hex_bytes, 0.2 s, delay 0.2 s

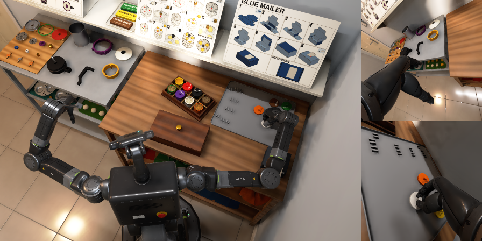R 436 1440 796, 0 100 0, -27 0 96, 4, tips 16 36 124, 24 55 125, 6 56 125, -10 40 63, -21 39 56. L -563 1243 761, 0 100 0, 11 0 -99, 96, tips 15 12 123, 21 -106 124, 4 -106 125, -13 -107 122, -28 -104 102. Base. Camera 1471, -2 87 49, 100 3 0

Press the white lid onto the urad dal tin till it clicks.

95D8CC740800800800FFF8008008008008008008008008008008027E97FB7FD7EC7FD8047FF800800800000800800800800800800800800800800800800800800800800800800
